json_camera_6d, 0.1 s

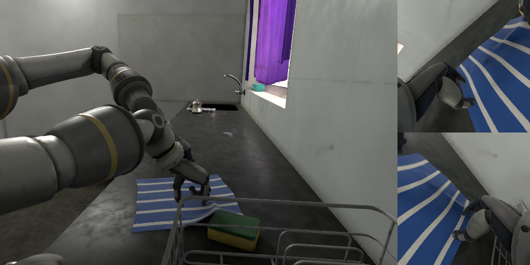R -14 157 536, -2 97 24, 98 -3 21, 26, tips 12 13 104, 13 66 105, 5 37 62, -8 34 55, -18 33 50. L -55 111 717, -3 97 24, -98 2 -21, 25, tips 13 -13 104, 13 -65 105, 5 -37 63, -8 -34 56, -17 -33 50. Camera 1141, 2 -97 -24
{"right": {"position": [-0.014, 0.157, 0.536], "rotation": [-0.208, -0.236, 0.949, 0.978, -0.028, 0.207], "gripper": 0.026, "thumb": [0.012, 0.013, 0.104], "index": [0.013, 0.066, 0.105], "middle": [0.005, 0.037, 0.062], "ring": [-0.008, 0.034, 0.055], "little": [-0.018, 0.033, 0.050]}, "left": {"position": [-0.055, 0.111, 0.717], "rotation": [0.209, 0.235, -0.949, -0.977, 0.025, -0.210], "gripper": 0.025, "thumb": [0.013, -0.013, 0.104], "index": [0.013, -0.065, 0.105], "middle": [0.005, -0.037, 0.063], "ring": [-0.008, -0.034, 0.056], "little": [-0.017, -0.033, 0.050]}}

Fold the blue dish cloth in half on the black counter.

{"right": {"position": [-0.014, 0.174, 0.541], "rotation": [-0.207, -0.236, 0.949, 0.978, -0.029, 0.206], "gripper": 0.026, "thumb": [0.012, 0.013, 0.105], "index": [0.013, 0.066, 0.105], "middle": [0.005, 0.037, 0.062], "ring": [-0.008, 0.034, 0.055], "little": [-0.018, 0.033, 0.050]}, "left": {"position": [-0.056, 0.129, 0.724], "rotation": [0.210, 0.236, -0.949, -0.977, 0.025, -0.210], "gripper": 0.026, "thumb": [0.013, -0.013, 0.105], "index": [0.013, -0.065, 0.105], "middle": [0.005, -0.037, 0.063], "ring": [-0.008, -0.034, 0.056], "little": [-0.017, -0.033, 0.050]}}
